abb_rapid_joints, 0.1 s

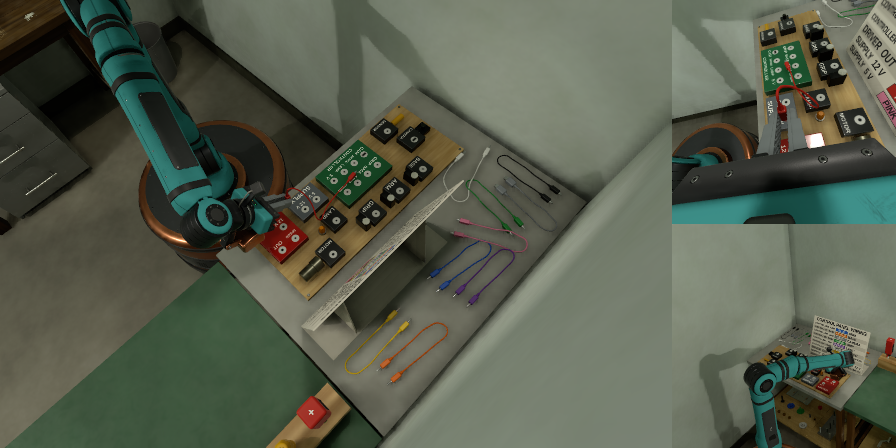R joints 5 -4 116 49 88 63, 552 129 140, -15 77 -62, 98 20 0, 11. Camera 1059 23 1019, -39 18 -90, 55 84 -7
MoveAbsJ [4.6,-4.4,116.4,48.7,88.0,63.2], vmax, fine, tool0;
g_MoveTo 10.7;

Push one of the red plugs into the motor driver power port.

MoveAbsJ [7.1,-3.2,118.1,49.1,88.5,59.4], vmax, fine, tool0;
g_MoveTo 0.0;
